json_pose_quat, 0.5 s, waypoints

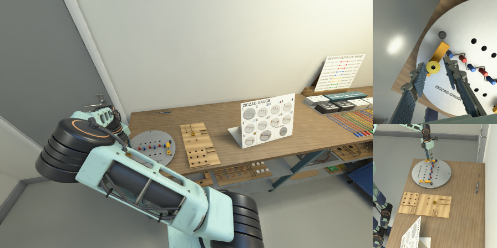R 489 369 71, 1 0 -100, 73 -69 1, 39. Base. Camera 1 119 694, 71 -15 -69, -20 -98 0
{"arm": {"position": [0.489, 0.369, 0.071], "rotation": [0.001, 0.918, 0.396, 0.007], "gripper": 0.039}, "base": [0.000, 0.000, 0.000]}

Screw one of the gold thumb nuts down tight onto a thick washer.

{"arm": {"position": [0.490, 0.368, 0.071], "rotation": [0.007, 0.577, 0.817, 0.005]}}
